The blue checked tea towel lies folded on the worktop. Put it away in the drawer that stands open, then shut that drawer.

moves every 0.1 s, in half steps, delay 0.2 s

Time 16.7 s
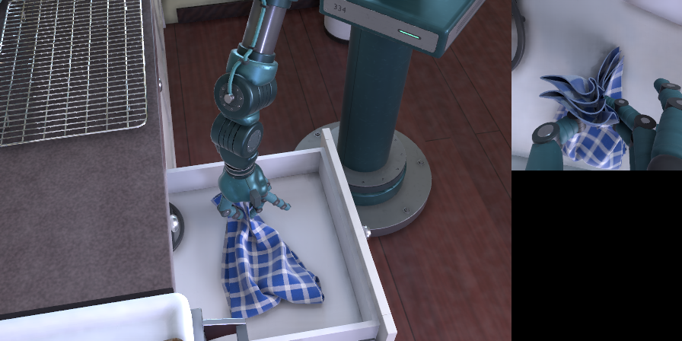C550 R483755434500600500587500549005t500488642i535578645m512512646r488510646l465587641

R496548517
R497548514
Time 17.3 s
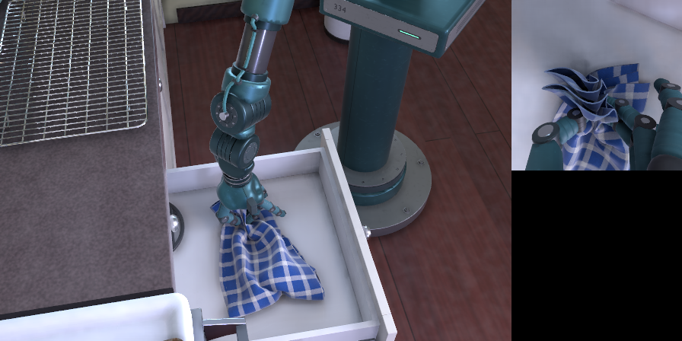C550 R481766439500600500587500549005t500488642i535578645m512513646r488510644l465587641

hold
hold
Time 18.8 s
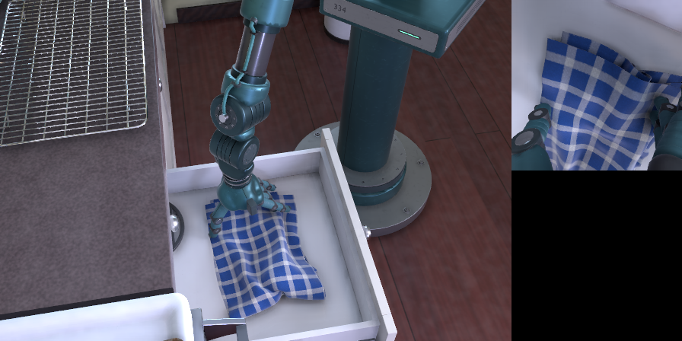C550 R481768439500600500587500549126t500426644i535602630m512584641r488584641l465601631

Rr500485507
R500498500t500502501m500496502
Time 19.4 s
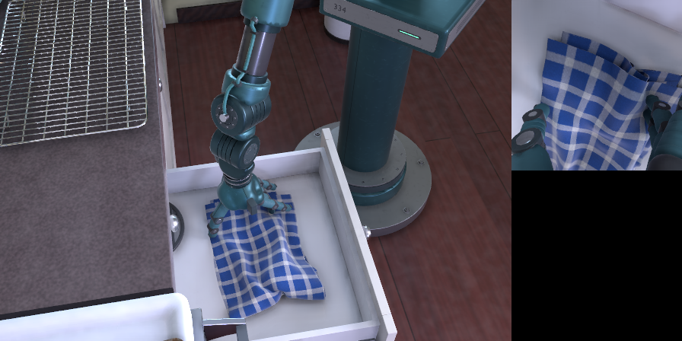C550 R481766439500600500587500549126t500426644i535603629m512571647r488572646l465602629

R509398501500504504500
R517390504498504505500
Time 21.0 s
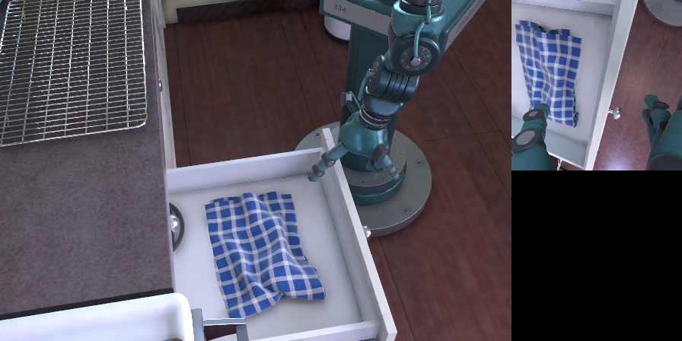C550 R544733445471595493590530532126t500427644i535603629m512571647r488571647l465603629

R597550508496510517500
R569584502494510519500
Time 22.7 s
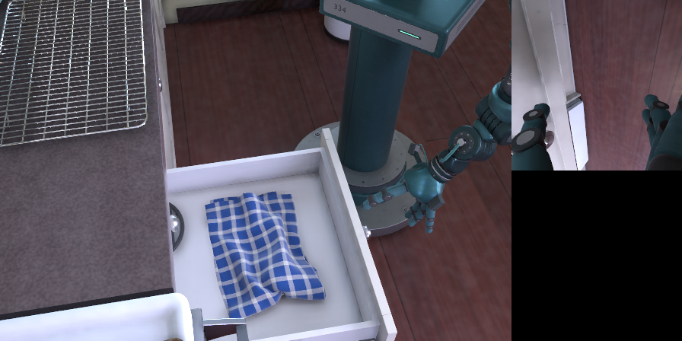C550 R565773446443582491581557513126t500427644i535603629m512571647r488571647l465603629

R455502494
R450502493
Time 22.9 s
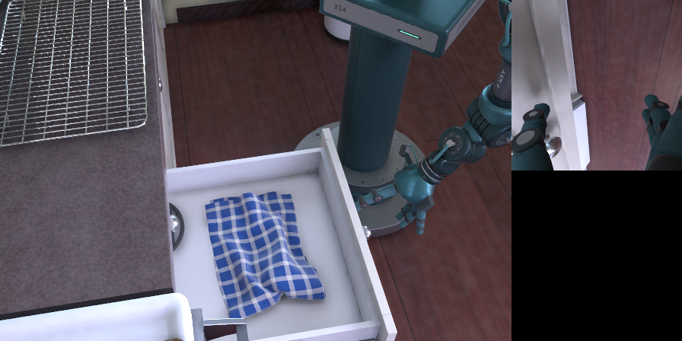C550 R561773446443582491581557513126t500427644i535603629m512571647r488571647l465603629

R433502491
R415500489t500498499
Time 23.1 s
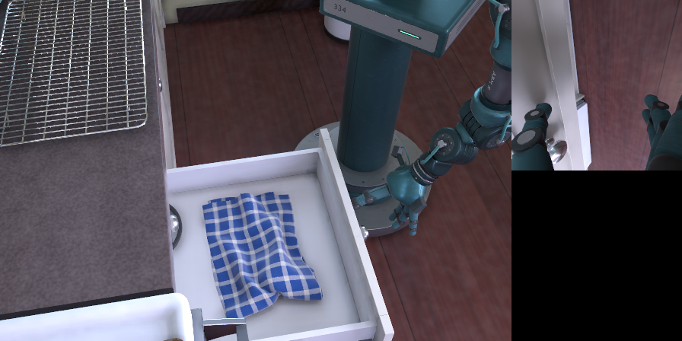C550 R556773445443582491581558513124t500429645i535603629m512571647r488571647l465603629

R401500486t500497499
R394502484t500496499
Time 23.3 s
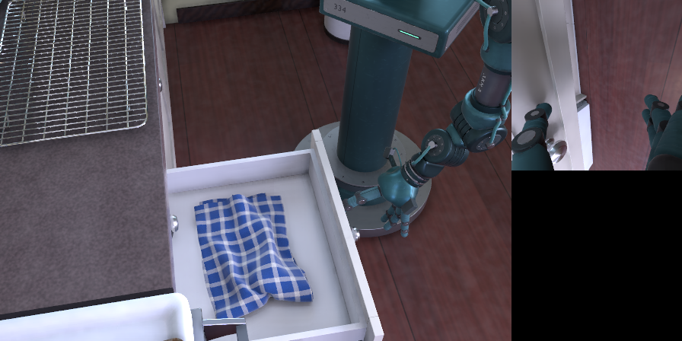C550 R549773444443581491580558513124t500429645i535603629m512571647r488571647l465603629

R390502486
R390502486t500495498
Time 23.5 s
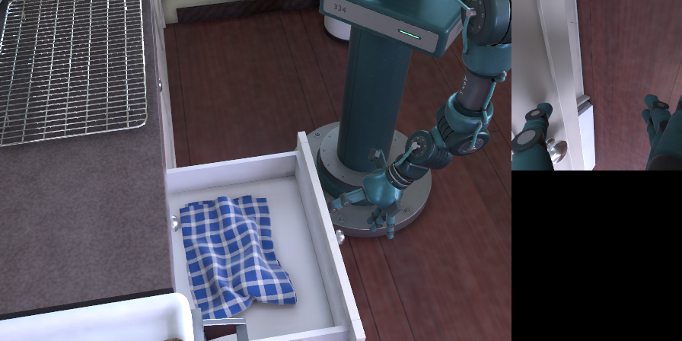C550 R540773442443581491580558513123t500430645i535603629m512571647r488571647l465603629

R389500484
R389502484t500495498
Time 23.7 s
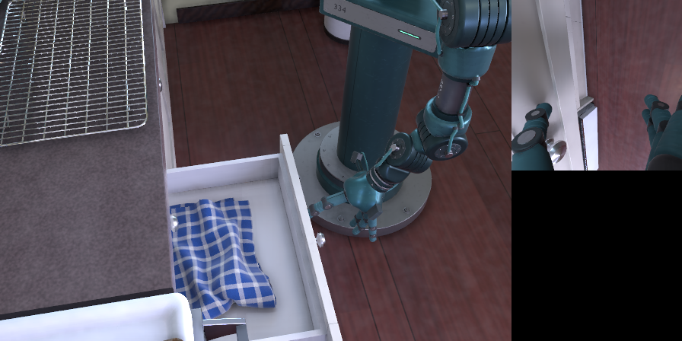C550 R532773441443582491581558513124t500429645i535603629m512571647r488571647l465603629

R387502483t500495498
R387502483
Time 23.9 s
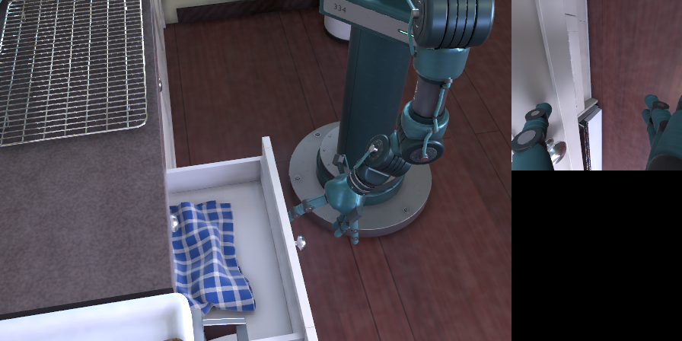C550 R519773439443582491581558513124t500429645i535603629m512571647r488571647l465603629

R389500484t500495498
R391498483t500495498
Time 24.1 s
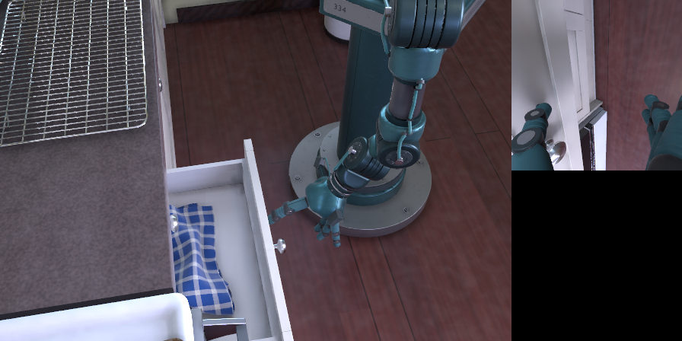C550 R508774437443582491581558513125t500428645i535603629m512571647r488571647l465603629

R391500483
R393500483
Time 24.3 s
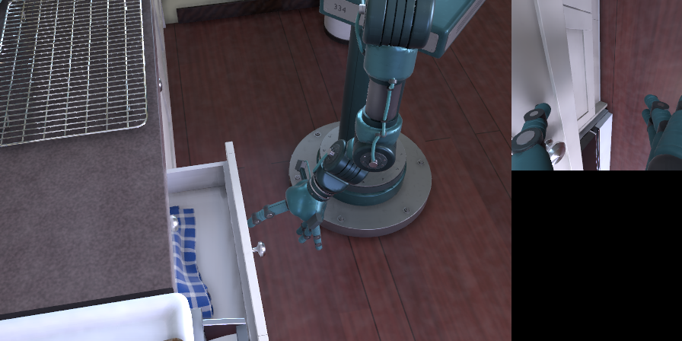C550 R500774436443582491581558513125t500428645i535603629m512571647r488571647l465603629

R396500484
R408500488
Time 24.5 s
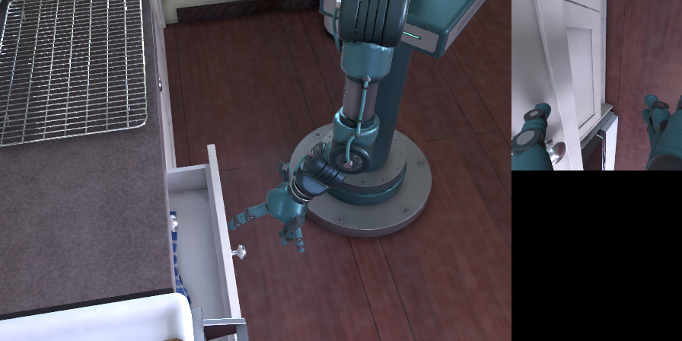C550 R490774435443582491581558513125t500428644i535603629m512571647r488571647l465603629

R427500493t500495498
R445500495
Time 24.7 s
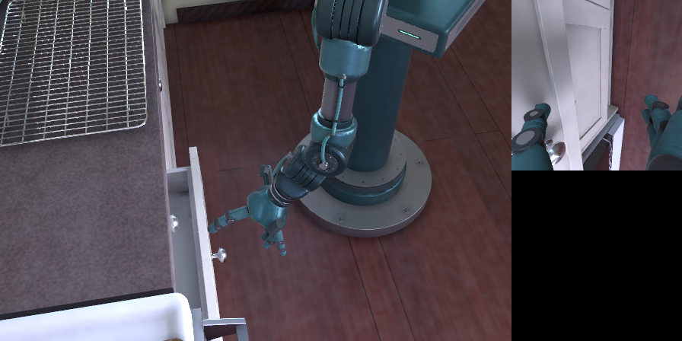C550 R477774432443582491581557513126t500427644i535603629m512571647r488571647l465603629

R459500494
R465500492
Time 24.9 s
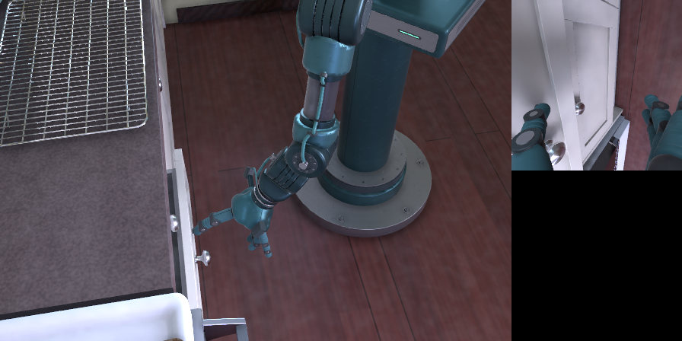C550 R471774432443582491581558513126t500427644i535603629m512571647r488571647l465603629

R467498493
R470498494t500497499
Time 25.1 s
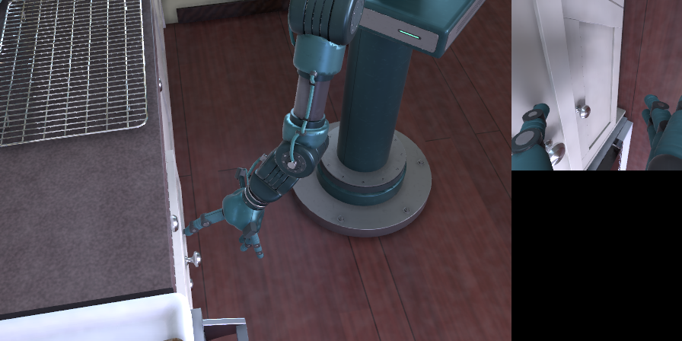C550 R467774431443582491581557513126t500426644i535603629m512571647r488571647l465603629

R480498497
Rt500501501
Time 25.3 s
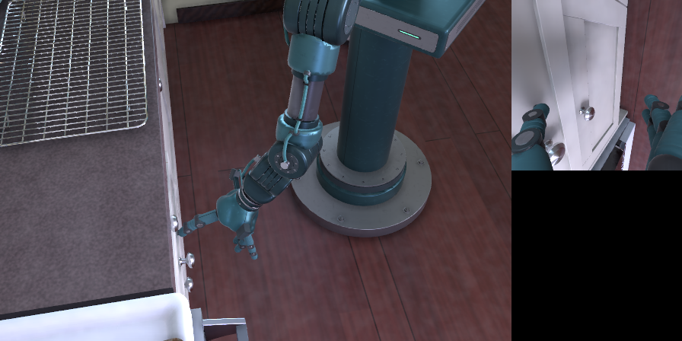C550 R463774431443582491581558513126t500425643i535603629m512571647r488571647l465603629

Rt500503501
Rt500504501
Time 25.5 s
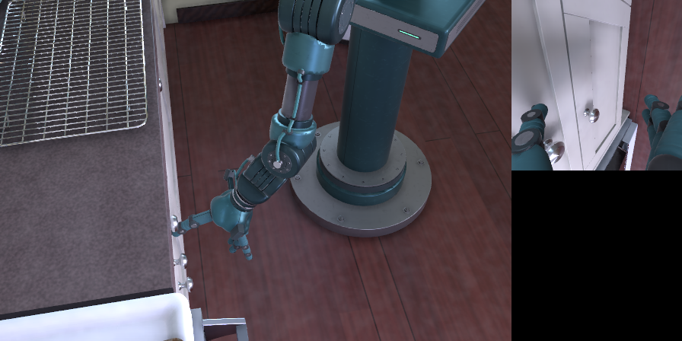C550 R461774430443582491581557513126t500424643i535603629m512571647r488571647l465603629

Rt500503501
Rt500501501m500501500
R513494501
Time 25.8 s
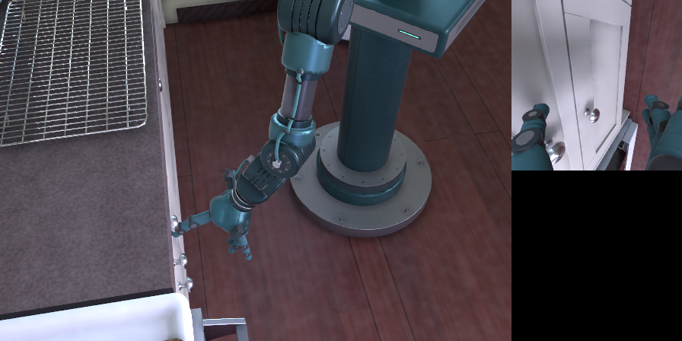C550 R462774430443582491581557513126t500427644i535603629m512571647r488571647l465603629

R529486504t500499500r500501500
R553474506t500499500m500501500
R568470511r500501500
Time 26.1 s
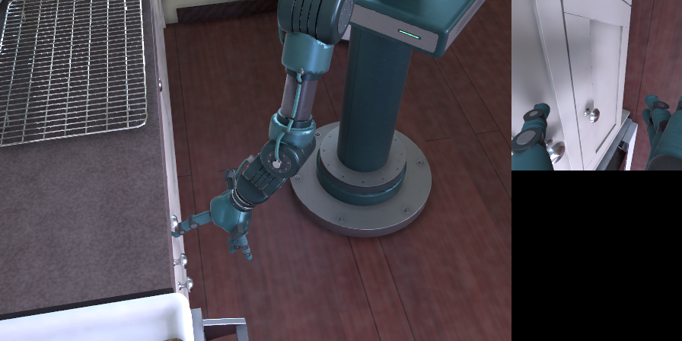C550 R463773431443582491581557513126t500426645i535603629m512572647r488571647l465603629

R575468512t500498500m500501500r500502500
R570470514t500499500r500501500
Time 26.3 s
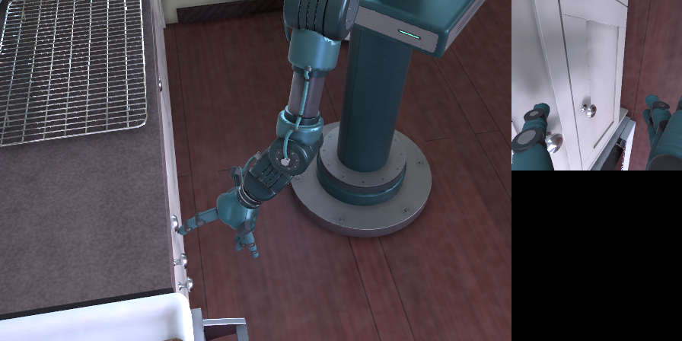C550 R469770431443582491581557513126t500426644i535603629m512572647r488572647l465603629

R557474510t500499500m500501500r500501500
R541484506
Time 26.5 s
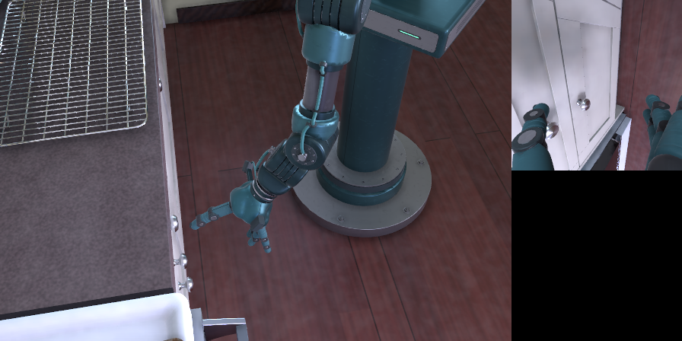C550 R474768432443582491581557513126t500425644i535603629m512573647r488573646l465603629

R522490502
hold
